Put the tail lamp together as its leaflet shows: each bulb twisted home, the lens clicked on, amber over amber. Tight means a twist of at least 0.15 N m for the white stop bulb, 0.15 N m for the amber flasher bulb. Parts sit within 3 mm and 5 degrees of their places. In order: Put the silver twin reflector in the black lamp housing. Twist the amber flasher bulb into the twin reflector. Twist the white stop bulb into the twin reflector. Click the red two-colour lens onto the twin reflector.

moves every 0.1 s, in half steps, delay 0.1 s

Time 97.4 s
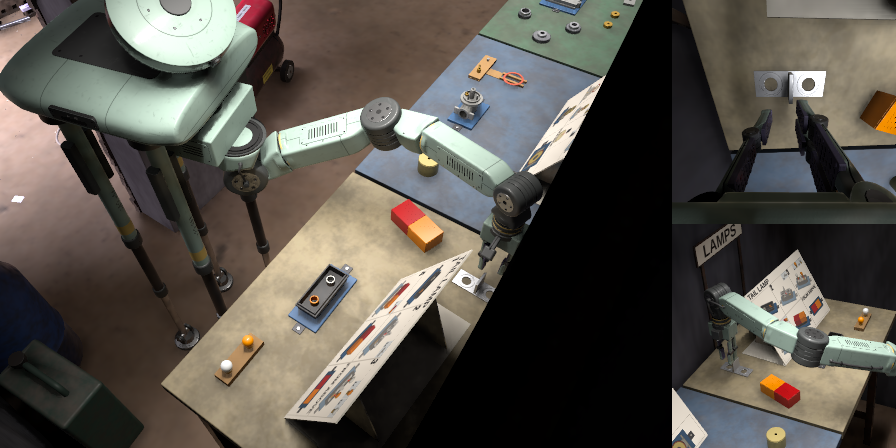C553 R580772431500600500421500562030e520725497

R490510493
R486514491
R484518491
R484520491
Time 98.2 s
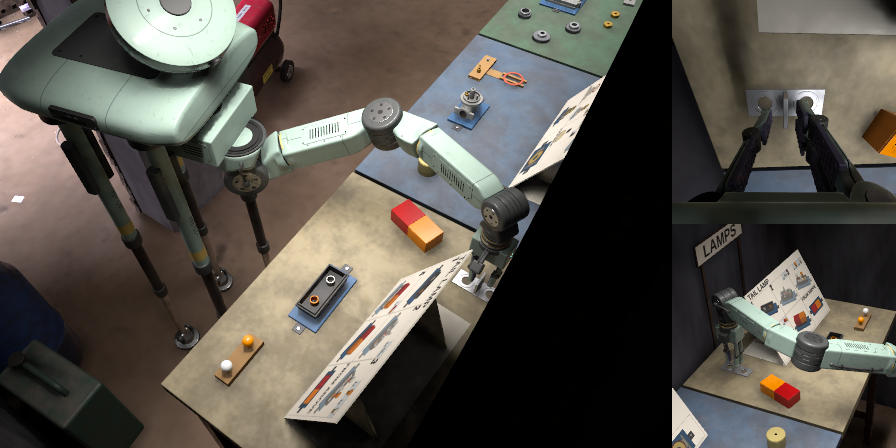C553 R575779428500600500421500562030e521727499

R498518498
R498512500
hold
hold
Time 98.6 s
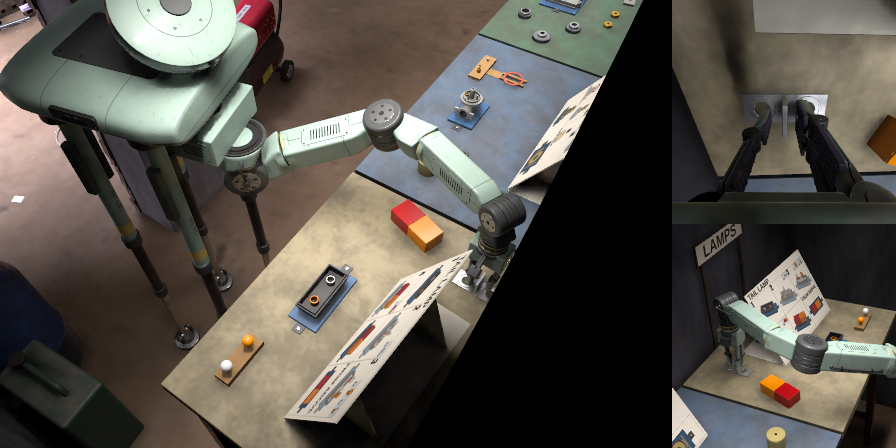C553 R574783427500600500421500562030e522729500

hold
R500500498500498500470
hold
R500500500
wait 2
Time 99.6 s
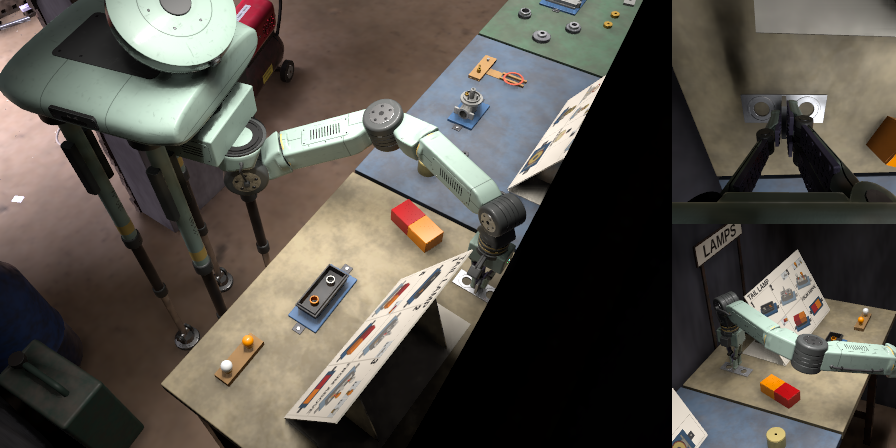C553 R574783427500600500421500561005e522729500

hold
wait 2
R502492502
R504482506
R506470510
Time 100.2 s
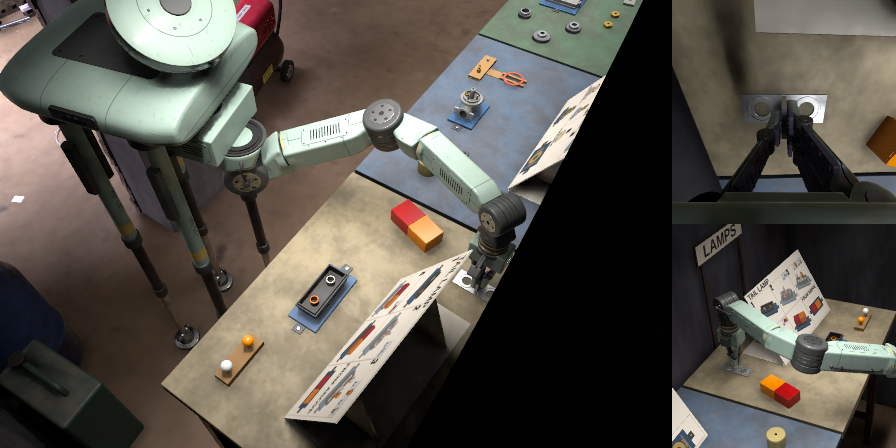C553 R574782427500600500421500561005e521729500

R509460516
R505454526500498500500
R498450540500496500500
R485456553500490500500
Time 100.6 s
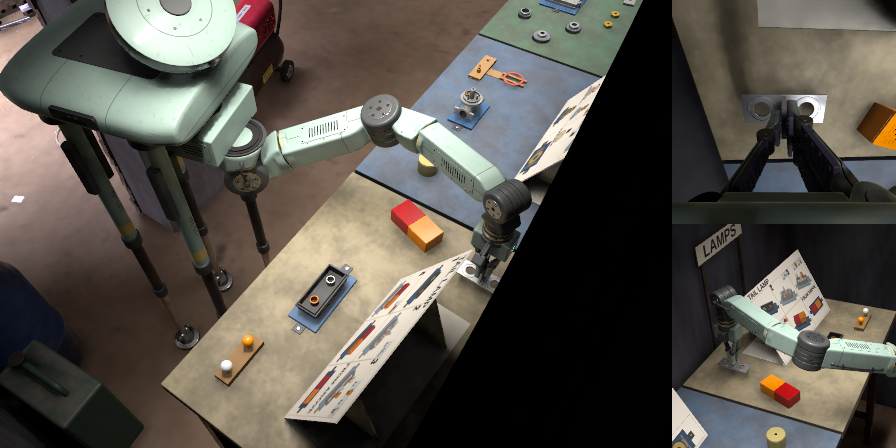C553 R576774431500600500420500561005e520725501

R471466560500484502500
R459474558500480502500e473468567
R448480551500478502500e475482567
R438486539500472502500e481498563
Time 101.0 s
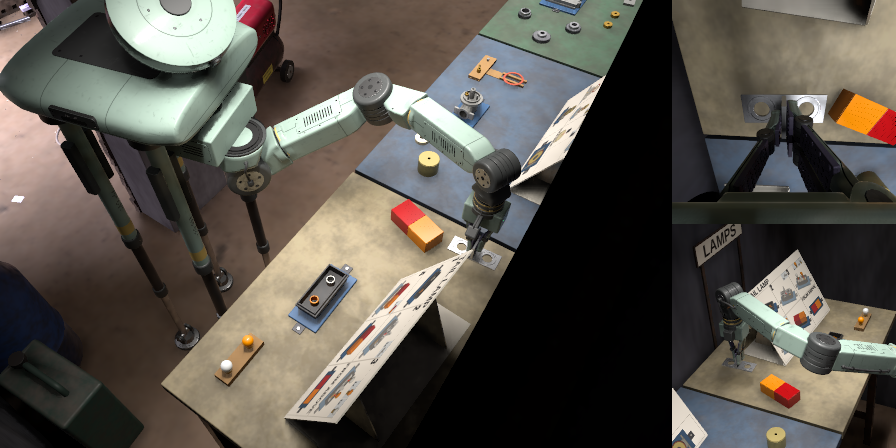C553 R570766443501600500414501552005e516719514

R431490530500468502500e479494557
R429492520500466502500e478492547
R430492510500466502500e488504535
R432494503500466502500e487502529
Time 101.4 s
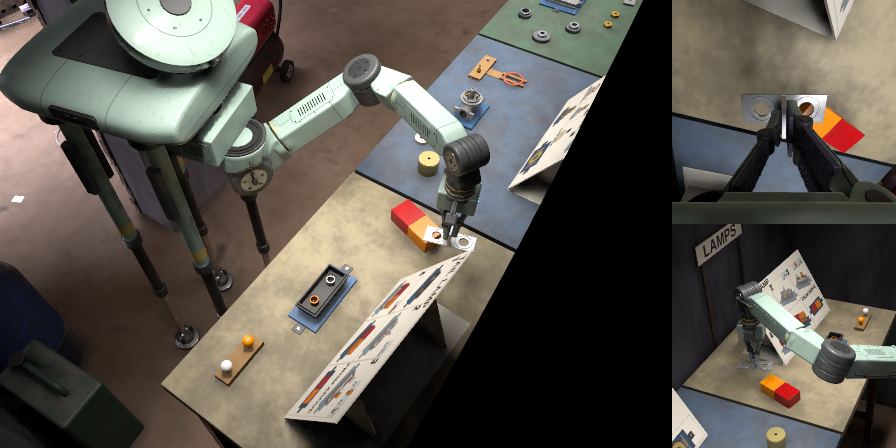C553 R556763450501600500405501531005e511717527

R434496501500466502500e485492523
R434494497500466502500e493504518
R438494497500466502500e497508514
R440498493500468502500e493496510
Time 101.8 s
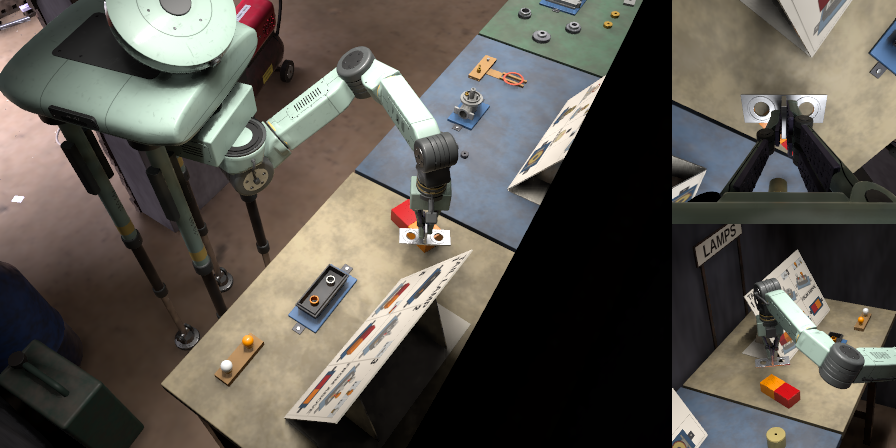C553 R541762451501600500400501505005e508717533

R437500489500466502500e496500506
R439500483500466502500e504508500
R441500479500468502500e502496494
R439500473500468502500e501488488
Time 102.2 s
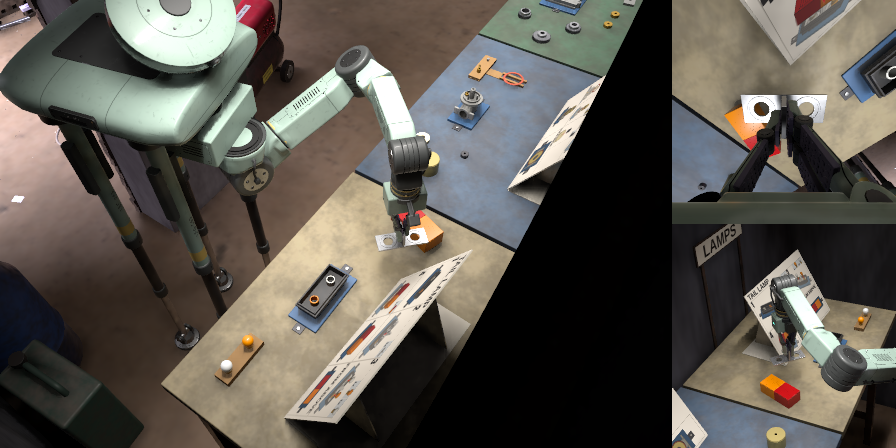C553 R527762448500600500402500479005e507718535

R434500469500466500500e511500479
R436500463500466500500e517506471
R438500459500466502500e520506463
R438500457500468502500e514492459
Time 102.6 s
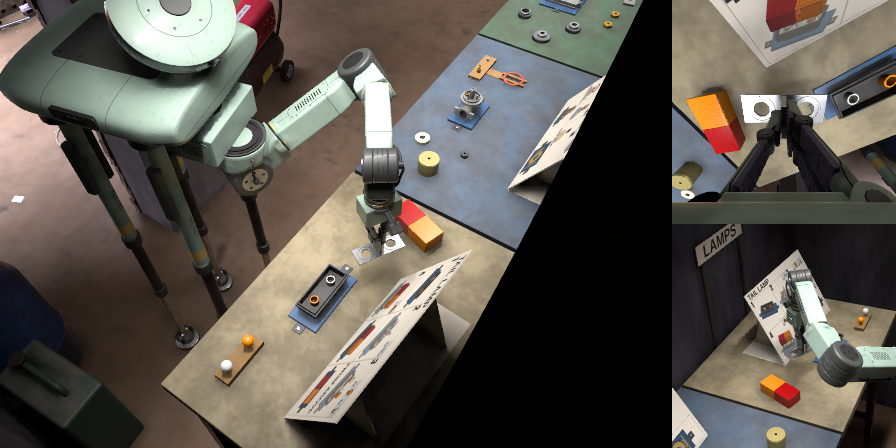C553 R513762441501600500410501455005e509717530

R434504457500470500500e516496457
R436504459500470500500e518502453
R438504461498470500500e520508451
R440506461498472500500e517506449
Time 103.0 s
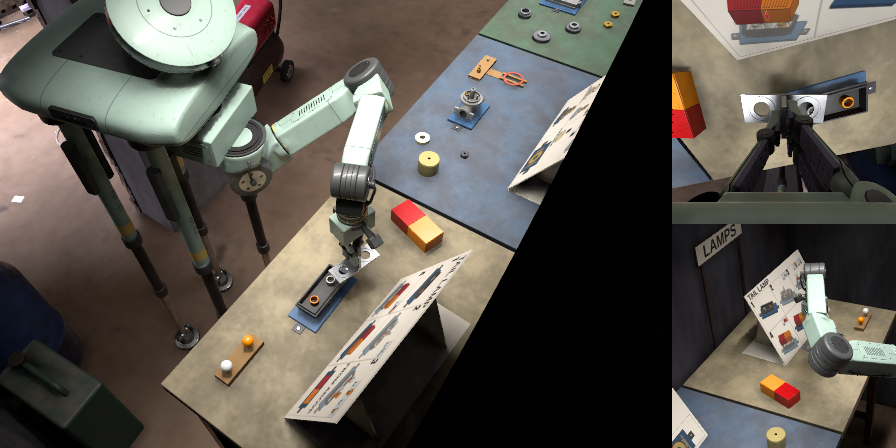C553 R499762432500600501424501436005e513716520

R440512463500474502500e517510445
R452518470500478502500e518518451
R465520478498484500500e512514463
R475516485498490500500
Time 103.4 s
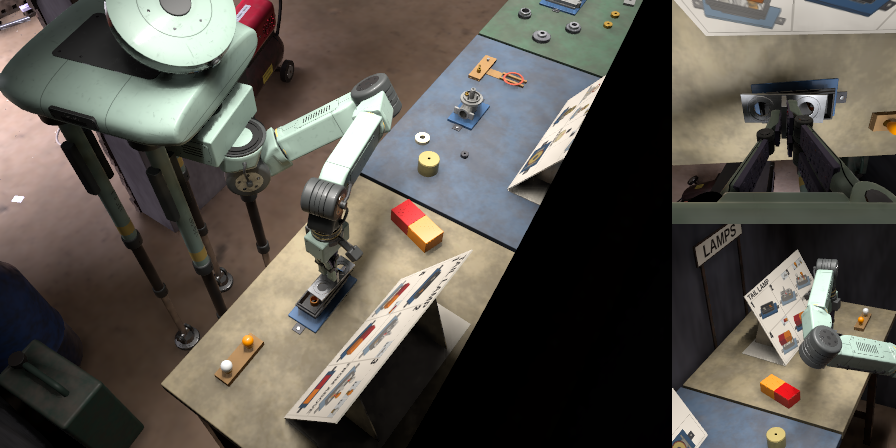C553 R487765424500600500438501422005e516718508

R482512491500494500500
R492506494
hold
hold
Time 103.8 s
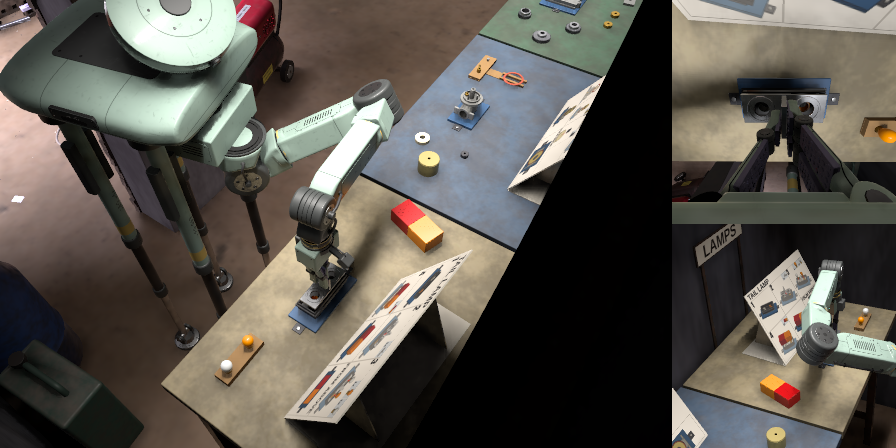C553 R483768422501600500442501419005e517718505

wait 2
R500502502
R500506504
R498510504
R498512504500498500500
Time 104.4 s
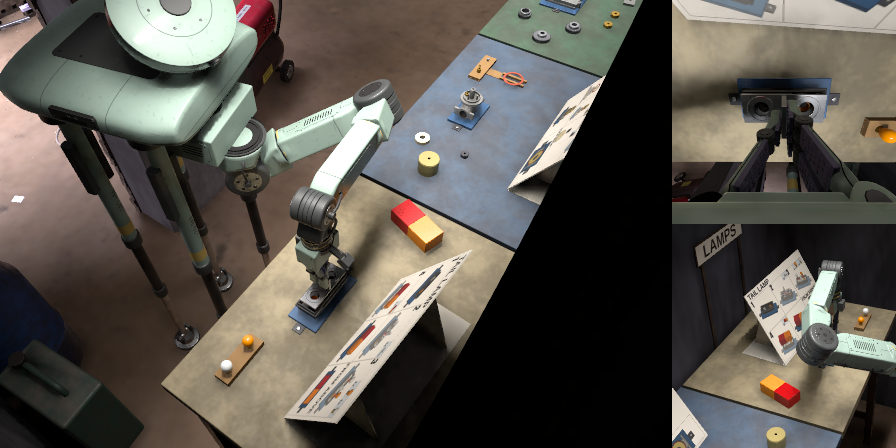C553 R483768422500600500442500419005e517718505

R498510502
R498508500
hold
hold
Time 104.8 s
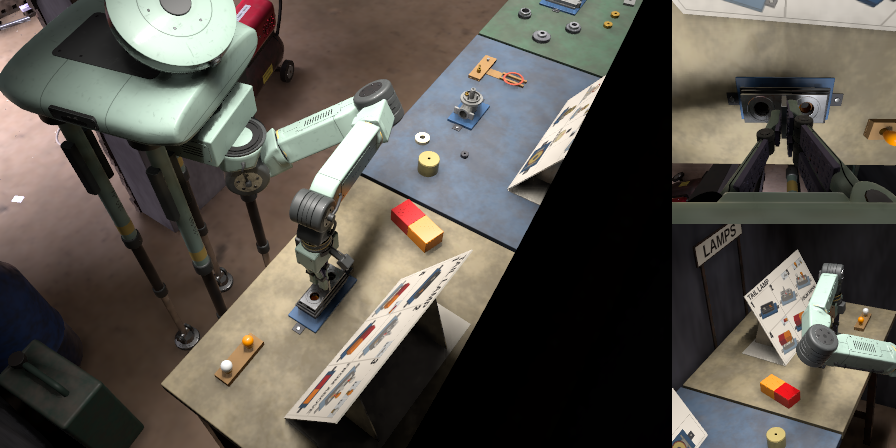C553 R482770423500600500442500418005e517719505

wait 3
R500500498
R498502498500502500500
hold
R500502500
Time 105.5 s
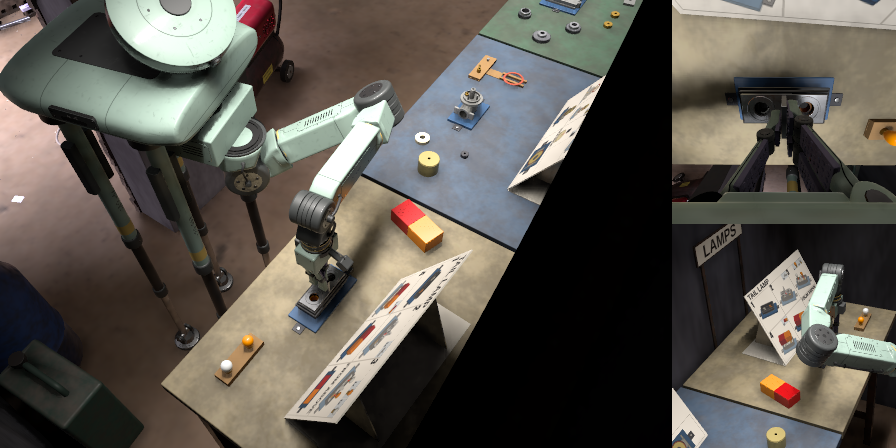C553 R482771422500600500442500419005e517719505

R500504500
R500506502
R500506502
R500506500
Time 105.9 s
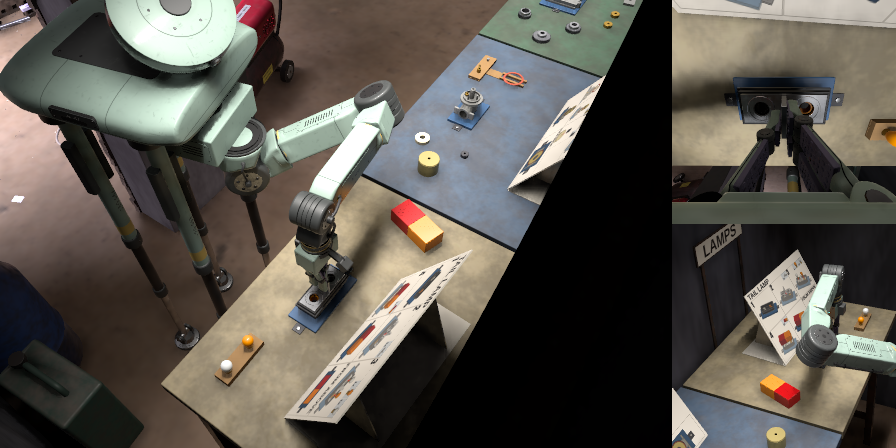C553 R482772423500600500442500419005e517719505

R500506500
R500506500
R500506500
R502506498
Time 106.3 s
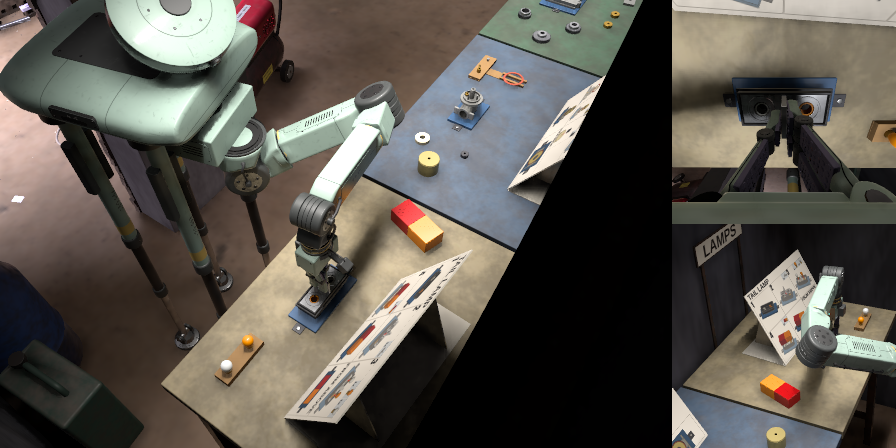C553 R482773423500600500442500419005e518720505

R502508498
R500508498
R500508498
R502506498
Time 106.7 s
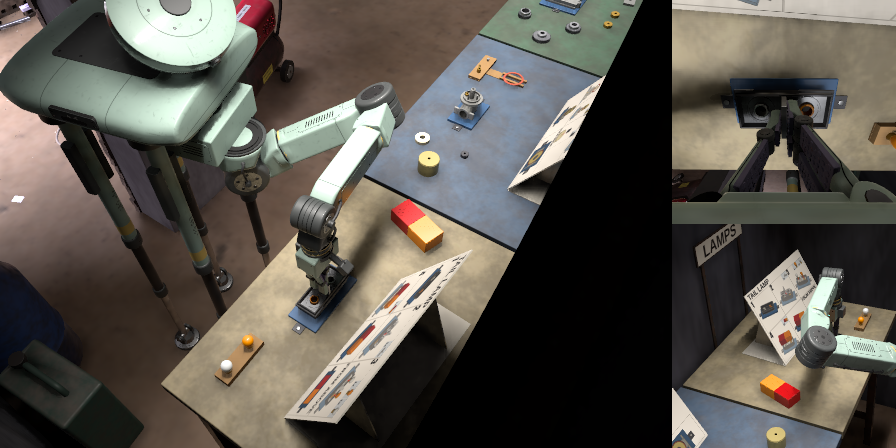C553 R482775422500600500442500419005e518720505

R502504500
R502504500
hold
hold
